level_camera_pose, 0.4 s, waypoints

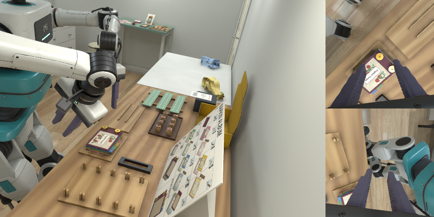R -222 406 582, -46 82 33, -73 -57 38, 34. L -155 482 853, 0 100 0, 77 0 64, 60. Base. Camera 620, 7 47 88, 99 -14 0
R445601395454582533427443538034 L461621463500600500577500564060 B500500500

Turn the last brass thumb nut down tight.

done
